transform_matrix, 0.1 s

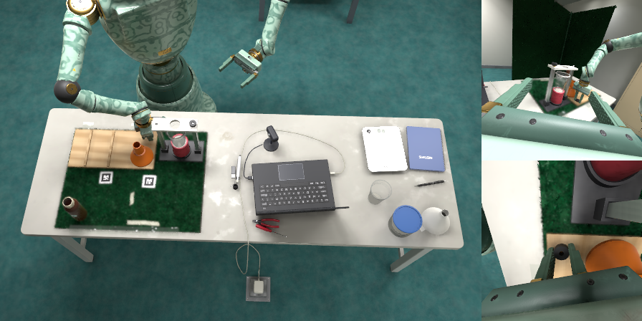R 380 -197 23, -1 2 -100, 98 -22 -1, 26. L 409 196 255, 37 -93 2, -93 -37 1, 110. Base. Camera 1413 -251 1801, -38 18 -91, 44 90 0
right matrix: 0.221 0.975 -0.005 0.380 0.975 -0.221 0.022 -0.197 0.020 -0.010 -1.000 0.023; gripper: 0.026
left matrix: -0.003 -0.928 0.372 0.409 0.023 -0.372 -0.928 0.196 1.000 0.005 0.022 0.255; gripper: 0.110
base: 0.000 0.000 0.000

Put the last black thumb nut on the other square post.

right matrix: 0.183 0.983 -0.005 0.379 0.983 -0.183 0.022 -0.201 0.021 -0.009 -1.000 0.053; gripper: 0.000
left matrix: -0.003 -0.928 0.372 0.409 0.022 -0.372 -0.928 0.196 1.000 0.005 0.022 0.255
